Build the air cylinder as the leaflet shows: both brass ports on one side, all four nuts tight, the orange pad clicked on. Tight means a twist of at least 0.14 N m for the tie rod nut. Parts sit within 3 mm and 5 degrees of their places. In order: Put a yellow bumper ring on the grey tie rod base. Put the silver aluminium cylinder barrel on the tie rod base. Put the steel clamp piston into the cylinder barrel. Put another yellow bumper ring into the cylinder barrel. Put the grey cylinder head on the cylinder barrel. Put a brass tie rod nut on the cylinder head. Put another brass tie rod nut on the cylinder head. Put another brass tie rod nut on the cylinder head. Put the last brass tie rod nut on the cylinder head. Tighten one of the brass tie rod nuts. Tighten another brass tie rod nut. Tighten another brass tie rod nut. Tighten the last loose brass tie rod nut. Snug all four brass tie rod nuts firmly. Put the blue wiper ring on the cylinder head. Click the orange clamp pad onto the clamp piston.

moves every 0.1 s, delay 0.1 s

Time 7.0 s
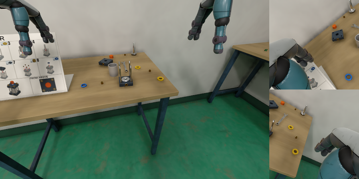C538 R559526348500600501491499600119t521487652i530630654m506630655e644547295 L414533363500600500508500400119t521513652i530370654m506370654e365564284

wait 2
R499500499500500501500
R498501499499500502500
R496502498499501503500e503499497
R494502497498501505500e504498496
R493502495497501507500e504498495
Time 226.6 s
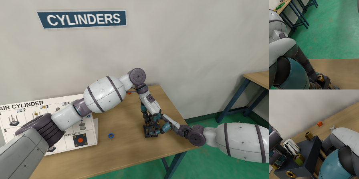C538 R527652353410542493491499600049t525520653i530588654m507590653e659577274 L522631349500600500425500566000t522456654i524427655m508446593e414600313

L484502485t500499499i501505499
L488501487i501508498
L502501487i501508498
L513501493i500502500
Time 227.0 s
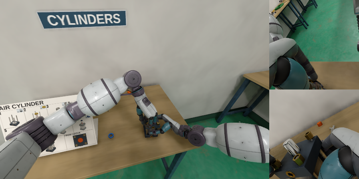C538 R527652354410542493492499600049t525520653i530588654m507590653e659577274 L517631344500600501425500566000t522455653i524428655m508446593e408602310

L515501506i500499500
L513501516
L515501518t496500500i500499500
L511502517t491499500
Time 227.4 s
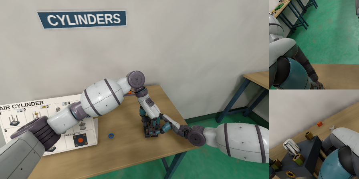C538 R527652354410542493492499600049t525520653i530589655m507591653e659577274 L521631343500600500425500566000t528456653i524430655m508446593e412602312

L500502517t490494499
L489502510t495494499
L486500497t500498499
L486501487t502500500
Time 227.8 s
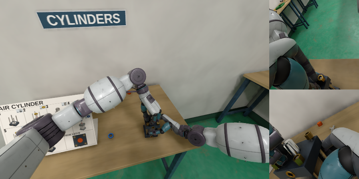C538 R527652353409542493491499600049t525520653i530588655m507590653e659577274 L523631349500600500425500566000t519456653i524429655m508446593e414601313

L483502486t503501500
L488501487i501507498
L502501487i501507498e496500498
L513501493i500503500
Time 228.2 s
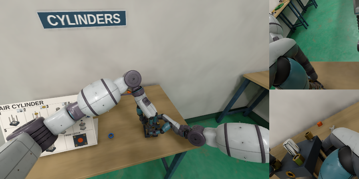C538 R527652354410542493492499600049t525520653i530588654m507590653e659577274 L517631344500600501425500566000t521455653i524428655m508446593e408603310

L514501506i500500501
L513501516i500499500
L515501518t496499500i500499500
L511502517t492498499
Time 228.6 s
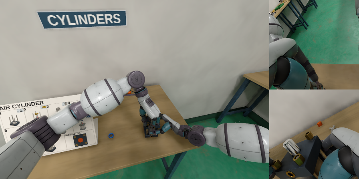C538 R527652354410542493492499600049t525520653i530588654m507591653e659577275 L522631344500600500425500566000t528457654i524430655m508446593e412602312

L500502516t492493498
L488502510
L486500497t500499500
L486501487
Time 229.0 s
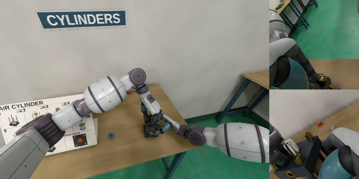C538 R527652353409542493491499600049t525520653i530588654m507590653e659577274 L522631349500600500425500566000t519455653i524428655m508446593e414601313

L483502485t502501501
L488502487i501507498
L502501488t501500500i501507498
L513501494i500502500
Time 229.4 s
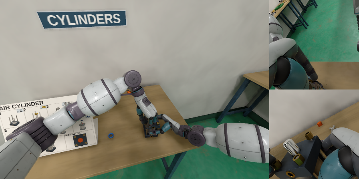C538 R527652354410542493492499600049t525520653i530588654m507590653e659577274 L517631344500600501425500566000t521455654i524428655m508446593e408602310

L514501506i500499500
L513501515
L515501517i500499500
L511502517t492498499
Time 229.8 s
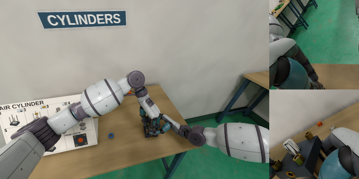C538 R527652354410542493492499600049t525520653i530588654m507591653e659577275 L522631344500600500425500566000t528457654i524429655m508446593e412602312

L500502517t492493498
L489501510t496494498
L486500497t500499500e486498497
L486501488
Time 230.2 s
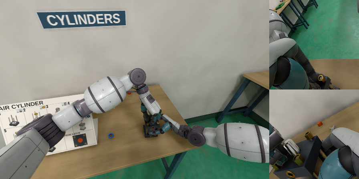C538 R527652353409542493491499600049t525520653i530588654m507590653e659577274 L522631349500600500425500566000t519455653i524428655m508446593e414601313

L483502486t502501500
L488501487i501508498
L502501487i501508498
L513501493i500503499
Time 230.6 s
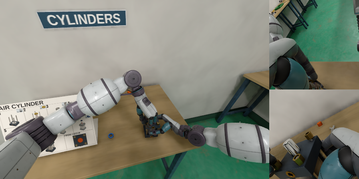C538 R527652353410542493492499600049t525520653i530588654m507590653e659577274 L517631344500600501425500566000t521455653i524427655m508446593e408602310

L514501506i500499500
L513501516
L515502518t497499500i500498501
L513502515t492498500
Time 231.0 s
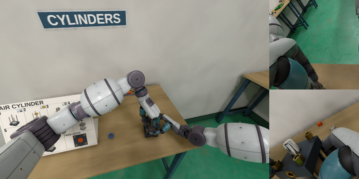C538 R527652353410542493492499600049t524520653i530588654m507591653e659577274 L522630344500600500425500566000t528457653i524429654m508446593e412602312

L505503512t492494499
L497502508t496495499
Lt500499500
hold
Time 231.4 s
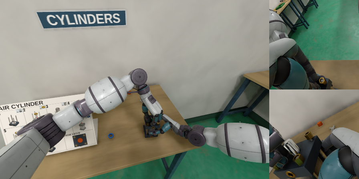C538 R527652353409542493491499600049t525520653i530588654m507590653e659577274 L524631348500600500425500566000t519455653i524428655m508446593e415601313

L500501502t502501500
hold
hold
L500494501
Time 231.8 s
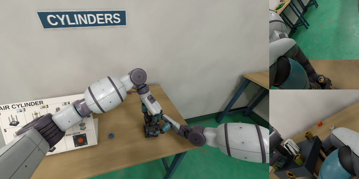C538 R527652353410542493491499600049t524520653i530588654m507590653e659577274 L524631349500600500425500566000t521455653i524428655m508446593e415601313

L500487502
L501479503
L504477506
L511483515
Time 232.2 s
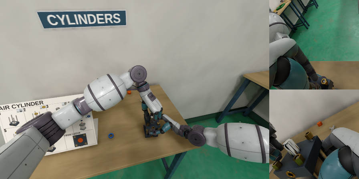C538 R527652353410542493491499600049t524520653i530588654m507590653e659577274 L524626349500600500425500566000t521455653i524428655m508446593e416599314

L519493525
L524499532e531486515
L526501533e532486514
L521506527500499500500e527491510
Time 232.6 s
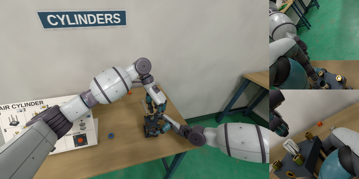C538 R527652353410542493491499600049t524520653i530588654m507590653e659577274 L531621357500600500425500566000t521455653i524428655m508446593e425594320

L515512518
L507514510
L502512505
L499507502501500500500
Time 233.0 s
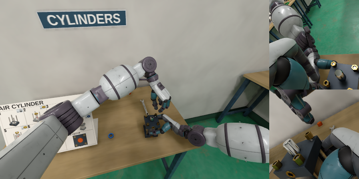C538 R527652353410542493491499600049t524520653i530588654m507590653e659577274 L537624364500600499424501565000t521455653i524428655m508446593e433592322

L500503501
hold
hold
L500508502
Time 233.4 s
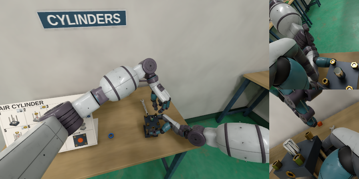C538 R527652353410542493491499600049t524520653i530588654m507590653e659577274 L537626365500600500424500565000t521455653i524428655m508446593e433593322

L499513501
L499515501
L499511502
L495507504
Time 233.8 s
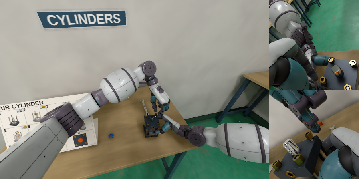C538 R527652353410542493491499600049t524520653i530588654m507590653e659577274 L537629364500600500424500565000t521455653i524428655m508446593e433595321

L491504504
L489501497
L490501488
L486502484i500503499
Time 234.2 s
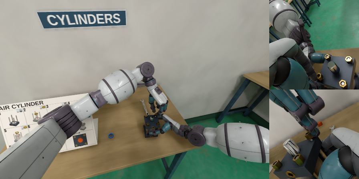C538 R527652353410542493491499600049t525520653i530588654m507590653e659577274 L535631365500600500424500565000t521455653i524426656m508446593e431596320

L484502486i501507498
L494502488i501508498
L509501489e501501500
L515501499i500500501
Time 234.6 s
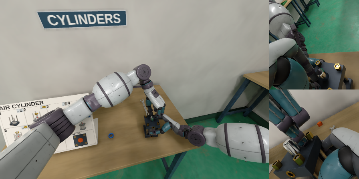C538 R527652353410542493492499600049t524520653i530588654m507590653e660577274 L531631359500600501424500565000t521455653i524429655m508446593e425598318

L513501512i500498500
L513501517
L515501517i500499500
L506501516t493495498
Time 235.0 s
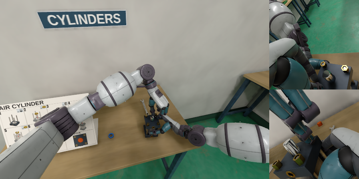C538 R527652353410542493492499600049t524520653i530588654m507590653e659577274 L536631360500600500424500565002t527460654i524429655m508446593e430597319

L494501514t496493498
L486501504t499497499
L486501491t501500500
L485502485
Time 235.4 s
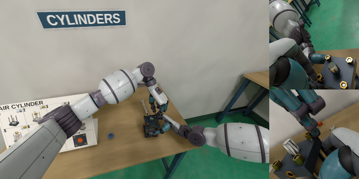C538 R527652353409542493491499600049t525520653i530588654m507590653e659577274 L535631364500600500424500565000t520454653i524426656m508446593e431596320

L485502486i501507498
L495502488i501508498
L509501489
L515501499i500500501
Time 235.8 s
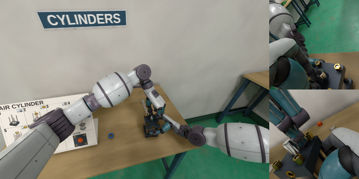C538 R527652353410542493492499600049t524520653i530588654m507591653e659577274 L530631359500600500424500565000t521455653i524428655m508446593e425598318

L513501512i500498500
L513501517e516491508
L515501517t494499500i500499500
L507502517t491496499
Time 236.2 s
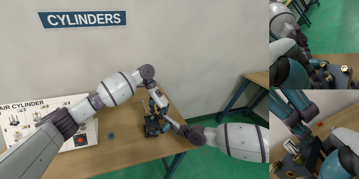C538 R527652354410542493492499600049t524520653i530588654m507591653e659577274 L535631360500600500424500565001t528459654i524429655m508446593e430597319

L494502514t494493498
L486501503t498497500
L486500491t501499500
L486501486t502501500
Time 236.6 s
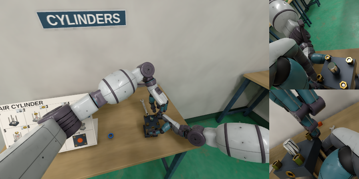C538 R527652353409542493491498600049t525520653i530588654m507590653e659577274 L535631364500600500424500565000t519455653i524425656m508446593e430595320

L485502487t502501500i501507498
L495502487i501508498
L509501488
L515501499i500501500
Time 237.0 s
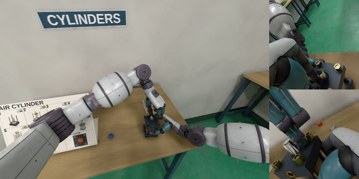C538 R527652353410542493492499600049t524520653i530588654m507591653e659577274 L531631358500600500424500565000t521455653i524429655m508446593e425598318

L513501512i500498500
L513501517
L515501517
L506502516t493495499
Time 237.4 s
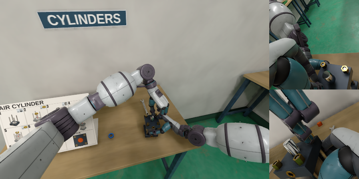C538 R527652354410542493492499600049t524520653i530588654m507591653e659577274 L535631360500600500424500565002t527460654i524429655m508446593e430597319

L494501514t495493498
L486501503t498496499
L487501491t501500500e483502495
L486502486
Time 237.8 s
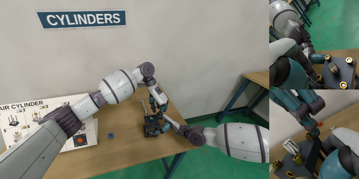C538 R527652353409542493491498600049t525520653i530588654m507591653e659577274 L535631364500600500424500565000t520454653i524425655m508446593e431596320

L483501488i501507499
L487502494i501508499
hold
Li500501500
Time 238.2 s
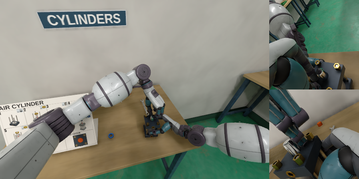C538 R527652354410542493492499600049t524520653i530589654m507591653e659577274 L529631359500600500424500565000t521455653i524429655m508446593e424598318

L501501501i500499500
Li500498500
hold
L504501498
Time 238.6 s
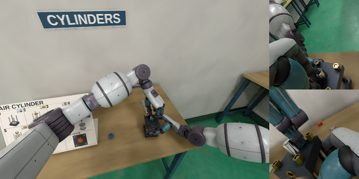C538 R527652353410542493492499600049t524520653i530588654m507591653e659577274 L529631359500600500424500565000t521455653i524429655m508446593e424598318

L512501491
L516501494
L513501506
L512501516
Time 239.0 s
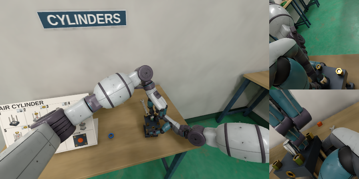C538 R527652353410542493492499600049t524520653i530589655m507591653e659577274 L533631357500600500424500565000t521455653i524428655m508446593e426598318

L515501517
L511501517t492498499
L500501516t492493498
L489501509t496494498
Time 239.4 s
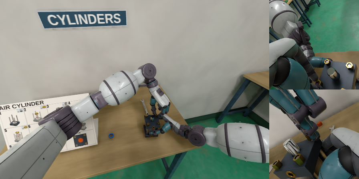C538 R527652353410542493492499600049t524520653i530588654m507591653e659577274 L538631362500600500424500565002t522459654i524428655m508446593e433596320

L486501496t501498500
L486501487t502500500
L484501486i501505499e478504494
L489501487t501501500i501509498e483502495
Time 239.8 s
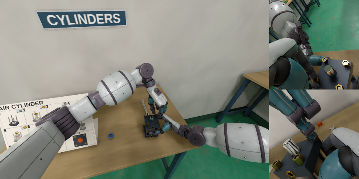C538 R527652353410542493492498600049t524520653i530589655m507591653e659577274 L534631363500600500424500565000t520454653i523423656m508446593e428597319

L500502486i502513497
L508503492i503517496
L510502504i503518496
L510501515i503517496
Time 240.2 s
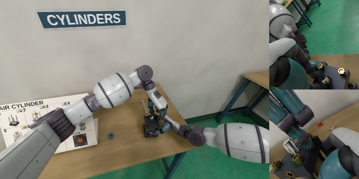C538 R527652353410542493492498600049t525520654i530588655m507590653e659577274 L534631357501600501424500565003t522457653i523421657m508446593e426598318

L514501517t497496499i503516495
L511501517t493496499i500498500
L500501518t492492498i499496501
L492502512t490490498i498496501
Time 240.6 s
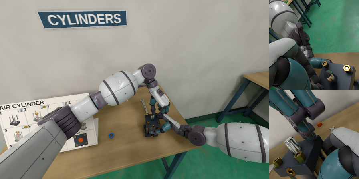C538 R528652354410542493492499600049t526521653i529589655m507591653e660577274 L537631362500600500424500565002t528462655i526433654m508446593e432596320

L488502498t497496499
L486501488t501501500
L482502485
L488502487t503502500i501507498
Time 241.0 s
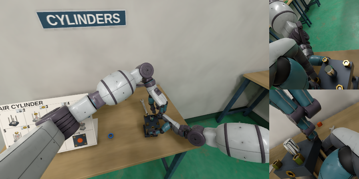C538 R527652353409542493492498600049t525520653i530589655m507591653e659577274 L533631362500600500424500565000t519454653i523423656m508446593e428597319

L503501487i501507498
L514501493t501500500i500501500
L514501506i500499501
L512501516i500498501e515492508
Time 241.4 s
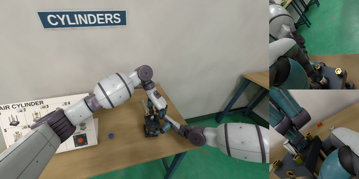C538 R527652354410542493492498600049t525520653i530589655m507591653e659577274 L533631357500600500424500565000t522456653i525431654m508446593e426599318

L515501517t497500500i500499500e517491508
L511501517t491499500
L500502518t489499500
L491502511t488495499
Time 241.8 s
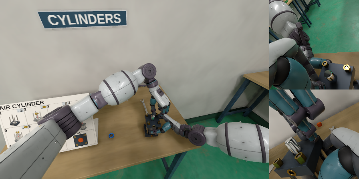C538 R528652354410542493492499600049t524520653i529589655m507591653e660576274 L537631362500600500424500565002t531459654i524429655m508446593e432596321

L487501497
L486501487t500499500
L483502486i501505499
L488501488i501507499
